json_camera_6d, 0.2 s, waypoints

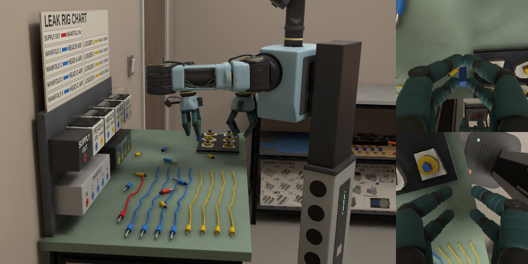R 160 0 1778, -2 97 25, 95 10 -31, 23, tips 19 -19 131, 19 19 131, -19 19 131, -19 -19 131. L -19 -2 1782, 12 97 21, 16 -23 96, 0, tips 19 7 130, 19 -6 130, -19 -11 131, -19 13 131. Base. Camera 542, 2 -97 -25
{"right": {"position": [0.160, 0.000, 1.778], "rotation": [0.322, -0.235, 0.917, 0.947, 0.099, -0.307], "gripper": 0.023, "thumb": [0.019, -0.019, 0.131], "index": [0.019, 0.019, 0.131], "middle": [-0.019, 0.019, 0.131], "ring": [-0.019, -0.019, 0.131]}, "left": {"position": [-0.019, -0.002, 1.782], "rotation": [-0.980, 0.084, 0.179, 0.155, -0.233, 0.960], "gripper": 0.000, "thumb": [0.019, 0.007, 0.130], "index": [0.019, -0.006, 0.130], "middle": [-0.019, -0.011, 0.131], "ring": [-0.019, 0.013, 0.131]}, "base": [0.000, 0.000, 0.000]}

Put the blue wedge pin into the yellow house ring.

{"right": {"position": [0.160, 0.000, 1.777], "rotation": [0.322, -0.234, 0.917, 0.947, 0.099, -0.307], "gripper": 0.023, "thumb": [0.019, -0.020, 0.131], "index": [0.019, 0.019, 0.131], "middle": [-0.019, 0.019, 0.131], "ring": [-0.019, -0.019, 0.131]}, "left": {"position": [0.011, -0.022, 1.865], "rotation": [-0.744, -0.044, 0.666, 0.662, -0.181, 0.728], "gripper": 0.000, "thumb": [0.019, 0.005, 0.129], "index": [0.019, -0.002, 0.129], "middle": [-0.019, -0.005, 0.129], "ring": [-0.019, 0.008, 0.129]}, "base": [0.000, 0.000, 0.000]}
